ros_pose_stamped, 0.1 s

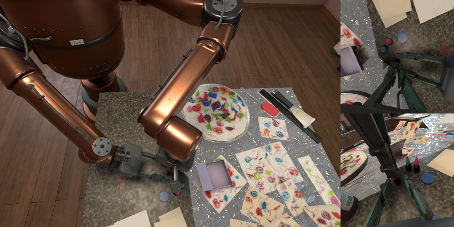R 627 368 24, 16 84 -52, 98 -19 0, 40. L 627 382 67, -1 0 -100, -38 -92 1, 5. Camera 763 323 684, -49 10 -87, 8 99 7
right_pose: {position: {x: 0.6268, y: 0.3675, z: 0.0235}, orientation: {x: -0.672, y: -0.554, z: -0.380, w: 0.313}}
right_gripper: {position: 0.0400}
left_pose: {position: {x: 0.6268, y: 0.3816, z: 0.0673}, orientation: {x: 0.981, y: -0.194, z: -0.004, w: 0.003}}
left_gripper: {position: 0.0052}

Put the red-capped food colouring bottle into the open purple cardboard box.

right_pose: {position: {x: 0.6242, y: 0.3497, z: 0.0365}, orientation: {x: -0.671, y: -0.554, z: -0.380, w: 0.313}}
left_pose: {position: {x: 0.6275, y: 0.3812, z: 0.0968}, orientation: {x: 0.981, y: -0.192, z: -0.004, w: 0.003}}
left_gripper: {position: 0.0000}
